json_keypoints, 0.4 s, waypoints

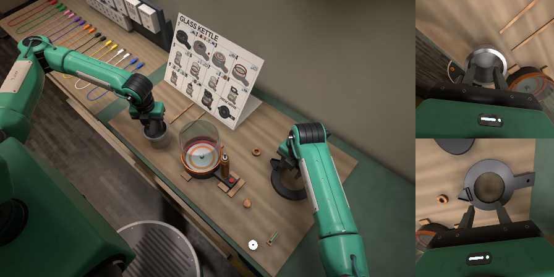R 631 -287 107, 0 0 -100, -11 -99 0, 50. L 463 189 107, 0 -1 -100, 59 -81 0, 40. Base. Camera 217 -350 916, 35 37 -86, 65 -75 -6
{"right": {"points": [631.3, -287.3, 226.7, 634.9, -252.7, 106.7, 627.1, -321.9, 106.7]}, "left": {"points": [463.0, 189.9, 226.7, 480.8, 164.7, 106.8, 445.1, 213.5, 106.5]}, "base": [0.0, 0.0, 0.000]}

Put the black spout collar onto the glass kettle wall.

{"right": {"points": [647.1, -306.2, 181.7, 651.1, -271.6, 61.7, 643.8, -340.8, 61.7]}, "left": {"points": [462.1, 189.0, 227.2, 481.1, 164.8, 107.3, 445.4, 213.6, 107.1]}, "base": [0.1, 0.0, 0.000]}
